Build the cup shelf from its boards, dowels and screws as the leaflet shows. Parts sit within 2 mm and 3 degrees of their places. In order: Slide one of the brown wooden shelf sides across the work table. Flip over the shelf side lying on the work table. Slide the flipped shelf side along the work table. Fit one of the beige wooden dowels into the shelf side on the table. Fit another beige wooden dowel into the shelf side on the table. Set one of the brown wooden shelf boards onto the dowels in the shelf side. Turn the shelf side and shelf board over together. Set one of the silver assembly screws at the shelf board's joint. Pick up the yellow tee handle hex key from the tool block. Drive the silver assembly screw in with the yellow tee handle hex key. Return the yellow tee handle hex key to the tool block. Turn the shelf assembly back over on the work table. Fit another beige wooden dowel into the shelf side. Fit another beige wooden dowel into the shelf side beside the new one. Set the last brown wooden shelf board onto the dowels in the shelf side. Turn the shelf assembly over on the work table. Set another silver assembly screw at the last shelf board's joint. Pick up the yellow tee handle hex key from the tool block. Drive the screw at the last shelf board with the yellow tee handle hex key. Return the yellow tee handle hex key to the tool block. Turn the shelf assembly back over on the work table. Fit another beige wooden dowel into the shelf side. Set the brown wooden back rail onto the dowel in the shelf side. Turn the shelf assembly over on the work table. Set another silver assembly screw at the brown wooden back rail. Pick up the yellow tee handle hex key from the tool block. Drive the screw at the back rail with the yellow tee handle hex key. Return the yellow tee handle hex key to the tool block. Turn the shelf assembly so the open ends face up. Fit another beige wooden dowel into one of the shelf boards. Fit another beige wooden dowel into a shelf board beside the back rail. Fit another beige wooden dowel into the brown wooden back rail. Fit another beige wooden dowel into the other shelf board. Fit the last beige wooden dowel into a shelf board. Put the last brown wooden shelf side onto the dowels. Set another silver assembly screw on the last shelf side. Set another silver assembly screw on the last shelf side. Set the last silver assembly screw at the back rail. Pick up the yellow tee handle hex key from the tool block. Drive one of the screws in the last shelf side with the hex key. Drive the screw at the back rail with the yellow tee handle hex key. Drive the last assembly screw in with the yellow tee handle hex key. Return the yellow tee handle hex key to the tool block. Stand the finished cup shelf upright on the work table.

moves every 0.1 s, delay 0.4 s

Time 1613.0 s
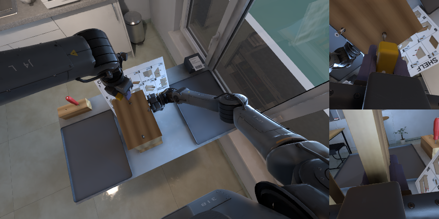C571 R462688318408500460460500592020e565628300 L460638318500600500416500554026e427531260

L500507499500557499500
L501507499500552500500
L501507499500533500500
L501506499500514500500
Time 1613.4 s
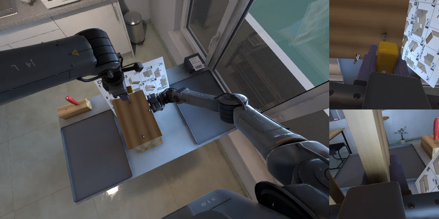C571 R462688318408500460460500592020e565628300 L460638318499600500482500598026e427531260

hold
hold
L500504499500501500500
L500501498500500500500
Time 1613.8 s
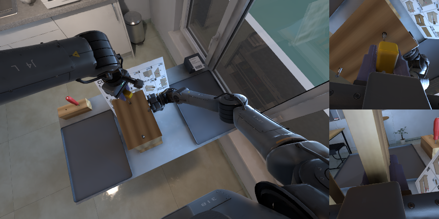C571 R462688318408500460460500592020e565628300 L460638318500600500547500588026e429529260

L500497499
L501493499500497500500
L501494499499477500500
L500498500499457499500
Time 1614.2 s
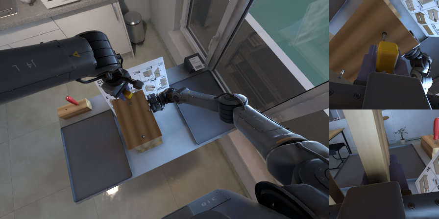C571 R462688318408500460460500592020e565628300 L460638318500600500549500587026e429529260

L499500501500449500500
L500500500500448500500
L500500500500447500500
L500500500500447500500
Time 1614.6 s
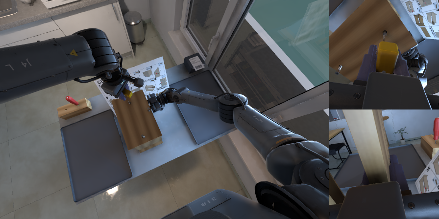C571 R462688318408500460460500592020e565628300 L460636317500600500536500593026e428529259

L500500500500447500500
L500500500500448501500
L500500500500448501500
L501500501500447500500
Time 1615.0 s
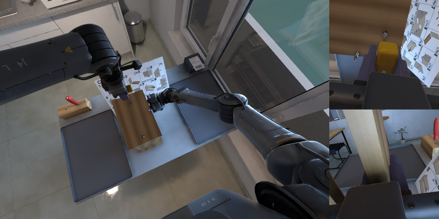C571 R462688318409500460460500591020e565628300 L460636318500600500457500590026e423535260

L501501501500447500500e498506501
L500501500500447500500e501500501
L500500500500447500500e501499500
L500500501500447500500e500501500
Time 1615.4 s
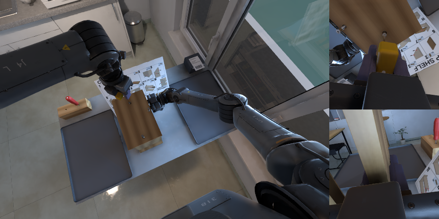C571 R462688318409500460460500591020e565628300 L460636318500600500405500531026e419542261

L500500501500447500500e501500500
L500499500500447500500e500500500
L500499499500447500500e501498500
L500500500500447500500e500500500
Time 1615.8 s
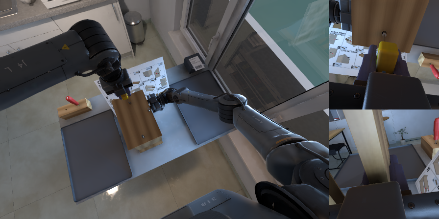C571 R462688318409500460460500591020e565628300 L460637318500600500412500452026e419544261

L500500500500447500500e500499500
L499500500500447500500e499501500
L499500500500447500500e500499500
L500500500500447500500e499502500
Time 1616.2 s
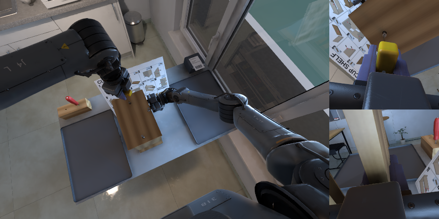C571 R462688318409500460460500591020e565628300 L460636318500600500476500403026e419543261

L500499500500447500500e500499500
L499500500500447499500e500499500
L500499500500447500500e500498499
L500500500500451500500
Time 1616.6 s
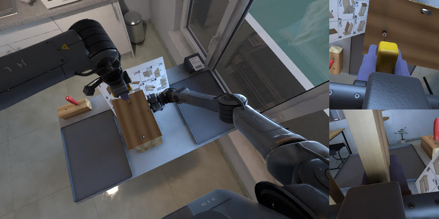C571 R462688318409500460460500591020e565628300 L460637318500600500554500416026e418543261

L500500500500470500500
hold
L500500500500498500500
hold
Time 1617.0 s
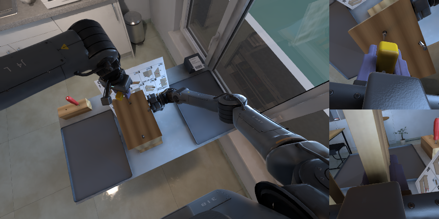C571 R462688318409500460460500591020e565628300 L460637318500600500598500482026e418543261

hold
hold
hold
hold
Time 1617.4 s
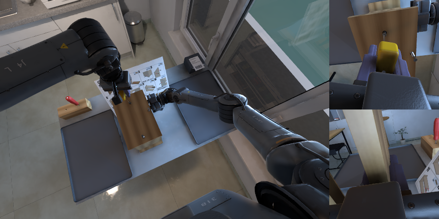C571 R462688318409500460460500591020e565628300 L460636318500600500600500509026e418545262

hold
hold
hold
L500500499500501500500e501497499
L500502499
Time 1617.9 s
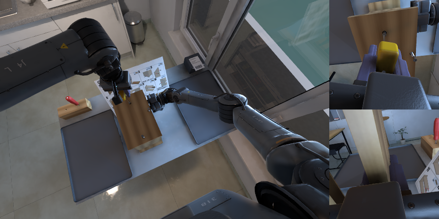C571 R462688318409500460460500591020e565628300 L460636318500600500600500509026e418545262

L500503500
L500503500
L500503500
L500503500
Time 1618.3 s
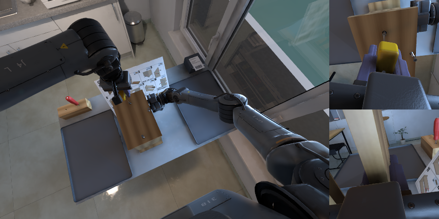C571 R462688318409500460460500591020e565628300 L460636318500600500600500509026e418545261

L500504500
hold
hold
hold
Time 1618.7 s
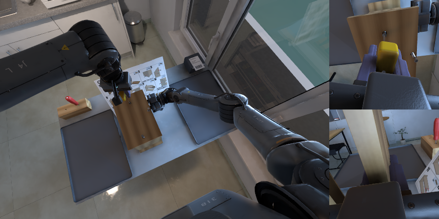C571 R462688318409500460460500591020e565628300 L460637318500600500600500508026e418545262

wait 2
L500504499
L500506499500504500500
L500506499500521500500
L500507499500540500500e505492501
L501507499500549500500
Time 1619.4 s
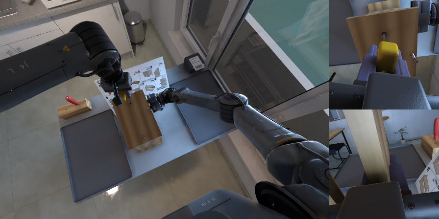C571 R462688318409500460460500591020e565628300 L460638318500600501600500508026e418545262

L501507499500550501500
L501507499500539501500
L500507499500526500500e505495500
L500507499501521500500
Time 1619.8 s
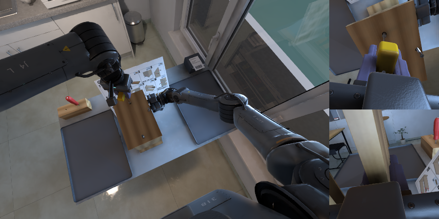C571 R462688318409500460460500591020e565627300 L460638318501600500598499479026e419543261

L501506499501520500500
L501506499501519500500
L501506499500521500500
L501506499500534500500
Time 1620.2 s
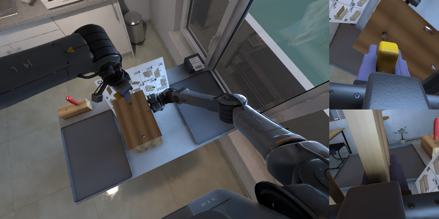C571 R462688318409500460460500591020e565628300 L460639318501600499573499432026e421540261

L501506499501546500500e509490500
L501507499501551500500
L501507499501550500500
L501507499501539500500e502500501
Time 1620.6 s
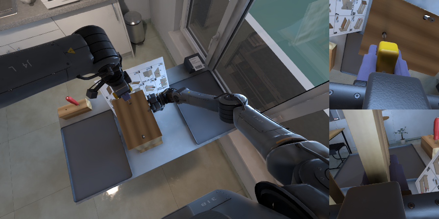C571 R462688318409500460460500591020e565628300 L460638318501600499552499414026e422538261

L501507499501527500500
L501507499501521500500
L501507499501520500500
L501507499500519500500e500504502
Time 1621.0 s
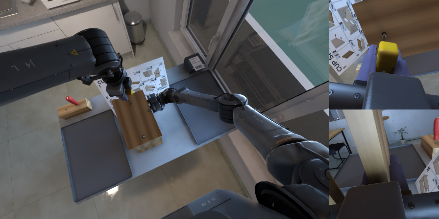C571 R462688318409500460460500591020e565628300 L460639318501600499486499401026e426533261

L501507499500519500500e497508502
L501507499501520500500
L501507499501520500500
L501507500500520500500
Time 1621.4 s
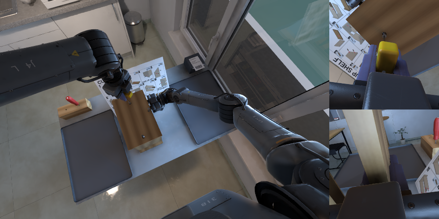C571 R462688318409500460460500591020e565628300 L460639318500600500456500410026e427532260

L501507500500520500500e499504502
L501507499501519499500
L501507499501522499500
L501507499501534500500e499504501
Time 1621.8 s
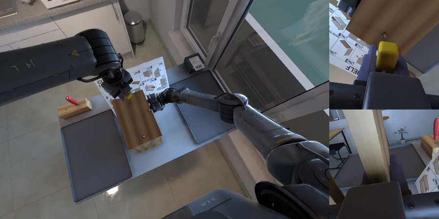C571 R462688318408500460460500592020e566628300 L460638318500600500435499424026e426532260

L501507499501546500500
L501507499500552499500e499504501
L501506500500553500500e499504502
L501506499501553500500e499503501
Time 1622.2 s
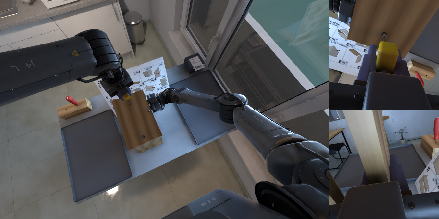C571 R462688318408500460460500592020e565628300 L460639318500600499417500444026e427532260

L501506499501550499500e499502501
L501506499500539499500e497504501
L501506500500527499500
L501506499500521499500
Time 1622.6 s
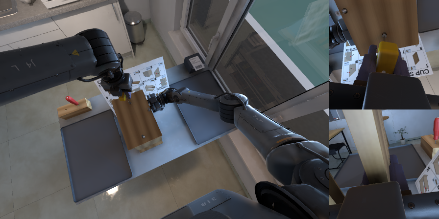C571 R462688318408500460460500592020e565627300 L460638318499600499401499511026e427532261

L502506499501520500500
L502506499501520500500e500503501
L501506499500522499500e497506502
L501506499500534499500e499503501
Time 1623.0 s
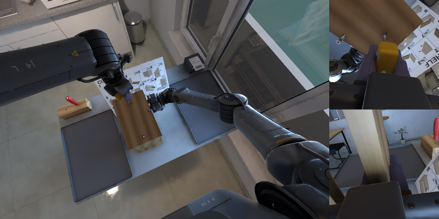C571 R462688318408500460460500592020e565628300 L460639318500600500421500562026e426532260

L501506499500546500500e500502501
L501506499500552500500e500503502
L501506499500551499500e500502501
L501506499500539499500
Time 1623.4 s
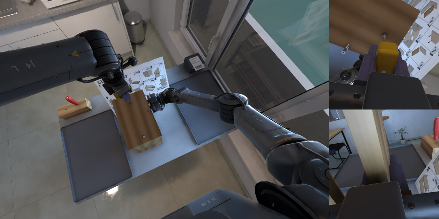C571 R462688318408500460460500592020e565627300 L460639318499600500441500580026e426532260

L501506499500526500500e500503502
L502506499500521500500e497507503
L501506499500520500500
L501506499500520499500
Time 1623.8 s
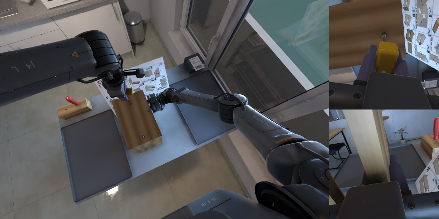C571 R462688318408500460460500592020e565628300 L460639318500600500505500600026e426532260

L501506499500519499500
L501506499500513500500
hold
hold
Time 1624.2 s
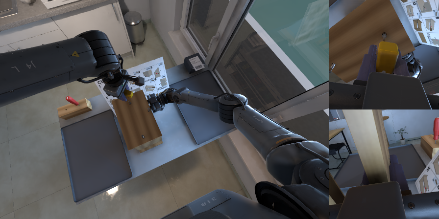C571 R462688318408500460460500592020e565628300 L460639318499600501535500594026e426532260

L501503499500501500500
L501500499500499500500
L501497499
L501494499499496499500
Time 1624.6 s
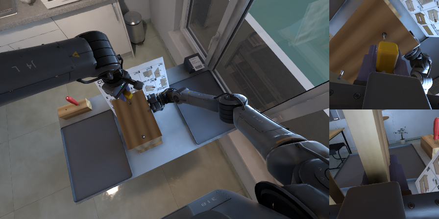C571 R462688318408500460460500592020e565628300 L460639318500600500549500587026e427531260

L501495499499477499500
L500498500500457500500
L499500501500449500500
L500500501500448500500
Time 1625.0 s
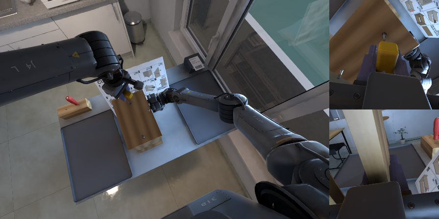C571 R462688318408500460460500592020e565628300 L460638318499600501548500588026e427531260

L501500500500448500500
L500500500500447500500
L500500500500447500500
L501500500500448500500
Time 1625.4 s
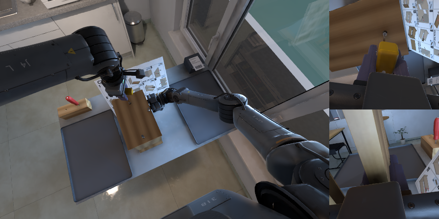C571 R462688318409500460460500591020e565628300 L460637318500600500495500600026e424535260

L500501501500448500500e496511502
L500501501500447501500e500504501
L500500500500447501500e501501501
L500500500500447500500e500500500
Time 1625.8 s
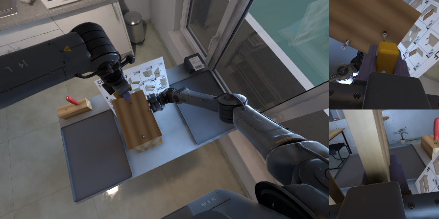C571 R462688318409500460460500591020e565628300 L460637318500600500424500565026e419541261

L500500500500447500500e499501500
L500500500500448500500e500500500
L500500500500448500500e500500500
L500500500500447500500e500500500
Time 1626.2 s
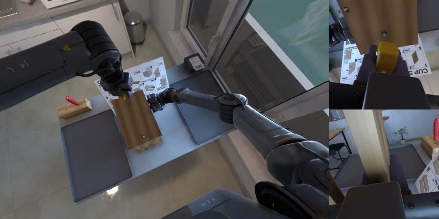C571 R462688318409500460460500591020e565627300 L460637318500600500401499490026e419544262

L500500500500447500500e500501500
L500500500500447500500e500500500
L500500500500447500500e500500500
L500499500500447500500e501498500
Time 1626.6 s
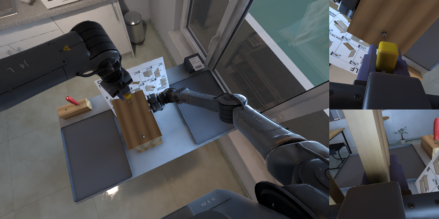C571 R462688318409500460460500591020e565628300 L460638318500600500439500421026e418544262

L500500500500447500500e500501500
L500500500500448500500e500499500
L500500500500447500500e499501500
L500499501500447500500e500499499
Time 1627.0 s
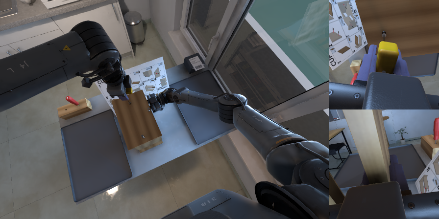C571 R462688318409500460460500591020e565628300 L460638318500600500516500401026e418544262

L499500500500448499500e499502499
L499500500500451500500
L500500499500470500500
L500500500500490500500
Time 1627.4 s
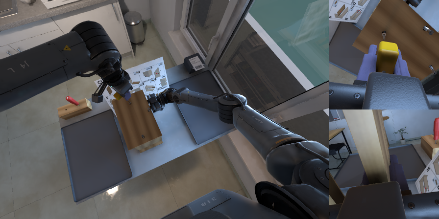C571 R462688318409500460460500591020e565628300 L460638318500600500583500444026e418545262

hold
hold
hold
hold
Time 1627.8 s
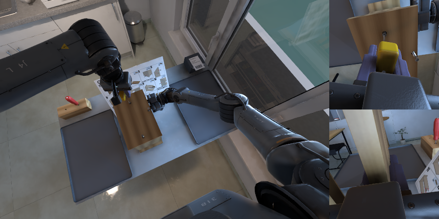C571 R462687318409500460460500591020e566627300 L460637318500600500600500507026e418546262

hold
hold
hold
hold
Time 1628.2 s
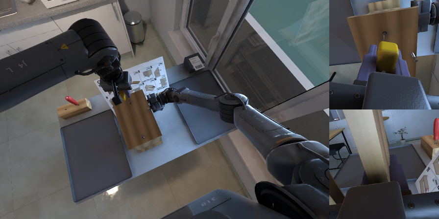C571 R462687318409499460460500591020e566628300 L460637318500600500600500508026e418546262

hold
hold
hold
hold
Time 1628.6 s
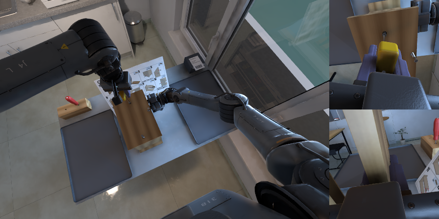C571 R462687318408499460460500592020e566628300 L460637318500600500600500508026e418546262

hold
hold
hold
hold
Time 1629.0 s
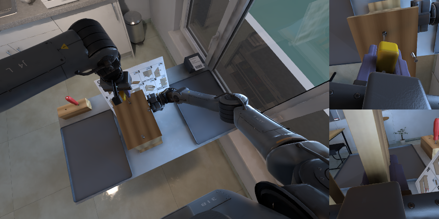C571 R462687318408499460460500592020e566628300 L460637318500600500600500508026e418546262

hold
hold
L500500500500498500500
L500500500500497500500
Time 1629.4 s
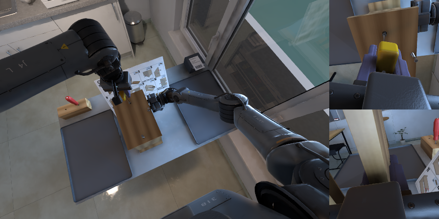C571 R462687318408499460460500592020e566628300 L460637318500600500600500508026e418546262

L500501500
L500502500500499500500
L500502499
L500502499
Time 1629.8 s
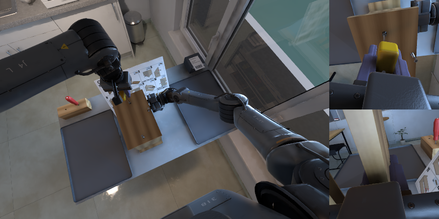C571 R462687318408499460460500592020e565628300 L460637318500600500600500510026e417546262

L500503499
L500503500
hold
hold
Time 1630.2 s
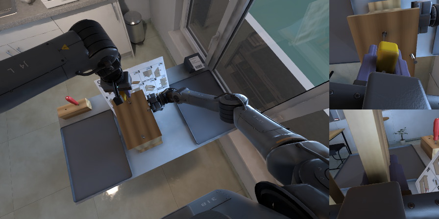C571 R462687318408499460460500592020e566628300 L460638318500600501599500512026e417547262

hold
L500504499
L500506499500504500500
L500507500500521500500e503496501
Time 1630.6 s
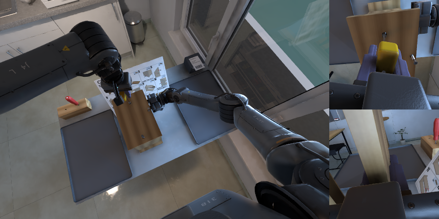C571 R462687318408499460460500592020e566628300 L460638318500600500599500512026e417547262

L501507500500540500500
L501507500500549500500
L501507500501550500500e506490500
L501507499501539500500
L501507499501526500500
